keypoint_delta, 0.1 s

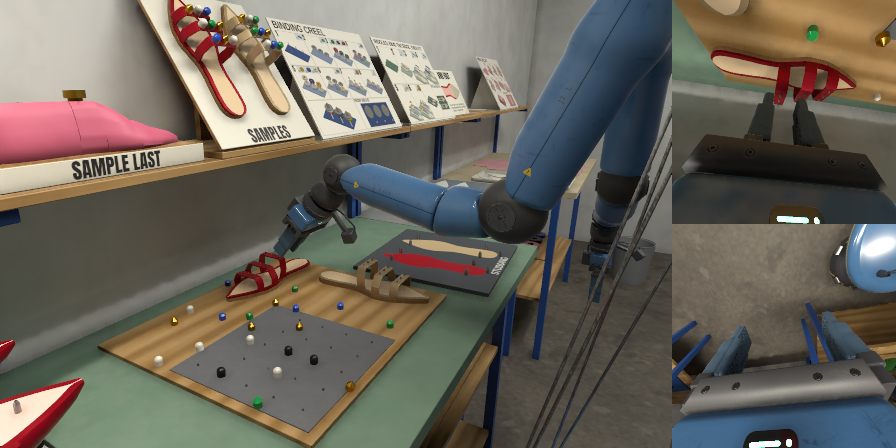R 745 563 1223, 0 100 0, -53 0 -85, 94. L -107 326 941, -54 76 36, -56 0 -83, 28. Base. Camera 1243, 0 28 96, 100 0 0

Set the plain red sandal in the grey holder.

R500500500 L497500503500501500500501500 B500500500
